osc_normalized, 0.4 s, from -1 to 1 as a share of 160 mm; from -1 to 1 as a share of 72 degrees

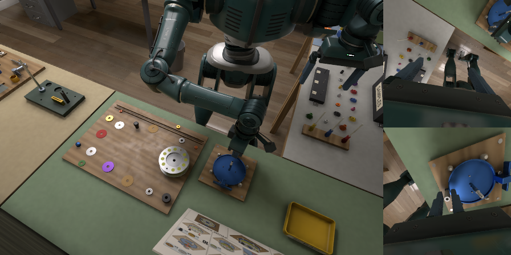R 420 26 45, 0 0 -100, 94 -34 0, 20. L 279 221 276, 0 0 -100, 0 -100 0, 110. Base. Camera 802 -73 681, -58 -10 -81, -19 98 2

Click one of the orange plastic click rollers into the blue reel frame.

[-0.002, -0.231, 0.192, 0.000, -0.001, 0.011, 0.64, 0.000, 0.000, 0.000, 0.000, 0.000, 0.000, -1.00, 0.000, 0.000, 0.000]
